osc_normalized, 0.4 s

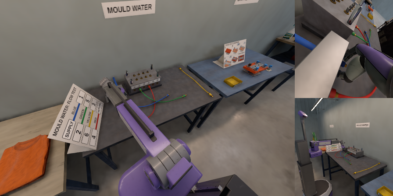R 717 -92 65, 12 10 -99, -28 -95 -13, 40, tips 16 21 122, 24 75 123, 7 76 123, -8 31 77, -19 32 72. Base. Camera 19 124 808, 53 -40 -75, -60 -80 0

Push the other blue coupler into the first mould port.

[-0.173, -0.086, 0.220, -0.008, 0.005, -0.087, 0.24, 0.000, 0.000, 0.000, 0.000, 0.000, 0.000, -0.004, -0.012, 0.000, 0.000, 0.000, 0.000, -0.004, 0.006, 0.001, 0.000, 0.000, 0.000]
